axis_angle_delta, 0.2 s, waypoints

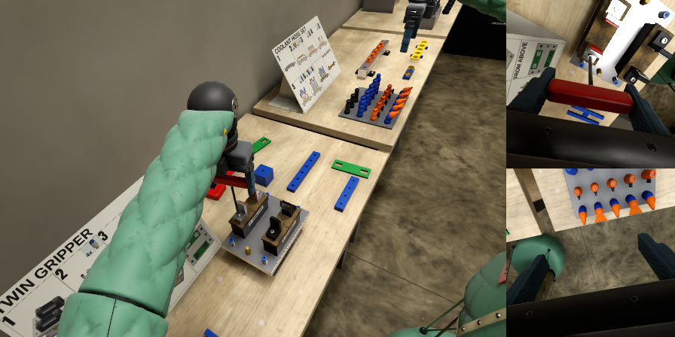R 512 -671 318, 0 0 -100, 0 -100 0, 110. L 700 93 261, 0 0 -100, -97 -26 0, 83. Base. Camera 376 408 738, 45 -56 -70, -83 -54 -11

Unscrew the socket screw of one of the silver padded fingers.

right position: 0.0 0.0 0.0
left position: 0.1 0.0 0.0; rotation: -0.01 -0.01 1.00 28.0; gripper: 6.0
base: 0.0 0.0 0.0
